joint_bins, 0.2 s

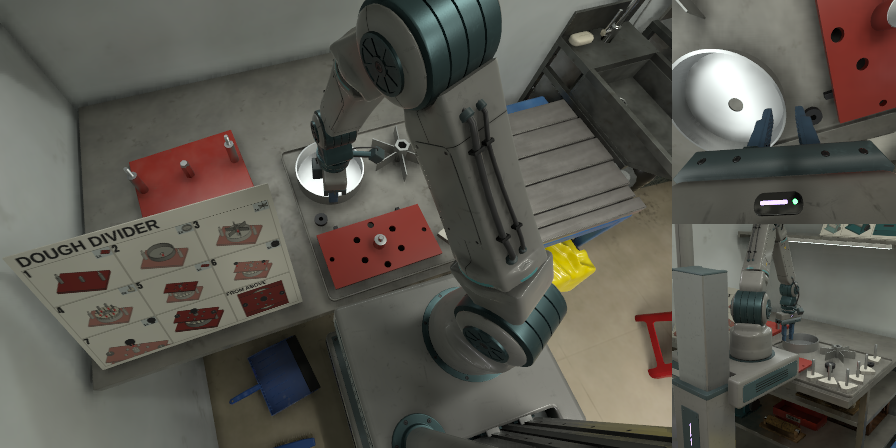R joints -30 34 -12 124 17 24 106, 447 137 67, 0 0 -100, -98 22 0, 29. Torso joints 608. Base. Camera 26 272 809, 41 -14 -90, -29 -96 2

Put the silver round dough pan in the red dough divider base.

132 137 133 127 132 119 125 58 128 128 128 128
